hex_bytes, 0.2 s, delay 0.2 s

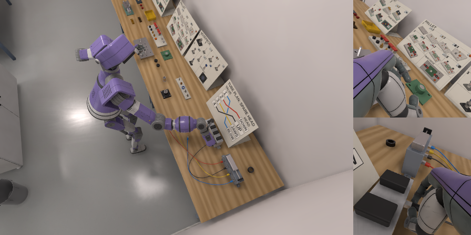R 297 1473 539, 27 96 11, 37 0 -93, 1, tips 18 35 106, 18 57 108, 6 45 63, -10 43 56. L -242 1367 1328, 90 44 -8, -10 2 -99, 16, tips 17 -25 106, 17 -69 108, 6 -43 74, -10 -40 66. Base. Camera 1514, 2 89 45, 100 -2 0

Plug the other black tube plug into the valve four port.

7F4802800800800800FFF80080080080081580D800800800800800800800800800800800800D4D800800800800800800800800800800800800800800800
